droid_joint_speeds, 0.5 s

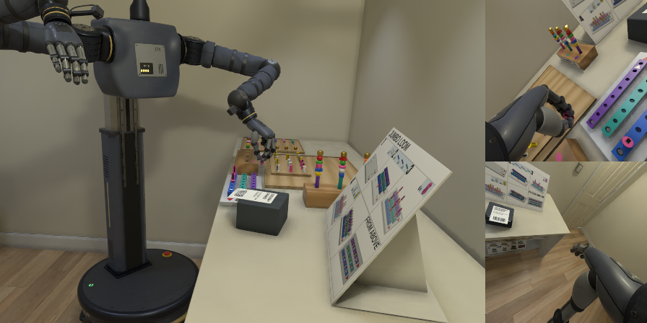R joints 67 97 -48 130 78 -77 46, 415 -400 352, 0 0 -100, 98 -18 0, 96, tips 15 -30 113, 21 123 113, 4 124 114, -13 124 110, -29 118 91. L joints 75 47 -105 117 31 -81 108, 498 203 89, 1 0 -100, -91 -41 -1, 2, tips 15 -37 124, 24 -52 125, 6 -56 125, -10 -42 57, -22 -42 51. Torso joints 750. Base. Camera 1311 -761 410, -66 70 -26, 72 69 4

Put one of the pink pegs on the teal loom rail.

[0.00, -0.01, 0.01, 0.00, 0.00, -0.01, 0.00, 0.00, 0.000, 0.000, 0.000, 0.000, 0.000, 0.000, 0.000, 0.000, 0.000, 0.000, 0.000, 0.000, 0.000, 0.000, 0.000, -0.10, -0.67, 0.22, -0.48, 0.31, -0.61, 0.58, 1.00, 0.000, -0.002, 0.000, 0.000, 0.000, 0.000, 0.000, 0.002, -0.001, 0.000, 0.000, 0.000, 0.000, 0.000, 0.000, -0.002, 0.000, 0.000, 0.000]
